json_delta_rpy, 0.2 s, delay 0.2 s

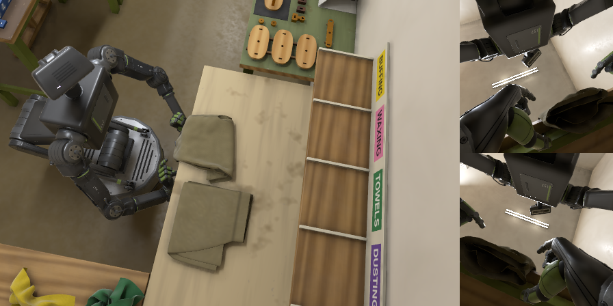R 420 -126 693, 55 38 74, -80 0 60, 57, tips 15 -2 124, 15 96 126, 7 43 74, -10 40 66, -21 39 60. L 414 65 695, 55 -37 75, 80 -1 -60, 57, tips 15 2 124, 15 -96 126, 6 -44 74, -10 -40 66, -21 -39 60. Base. Camera 651 -554 2102, 0 35 -94, 98 18 7

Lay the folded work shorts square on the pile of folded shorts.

{"right": {"position": {"x": -0.8, "y": 10.3, "z": 5.8}, "rotation": {"roll": 0.1, "pitch": -0.2, "yaw": -0.2}}, "left": {"position": {"x": -0.3, "y": -10.6, "z": 7.4}}}
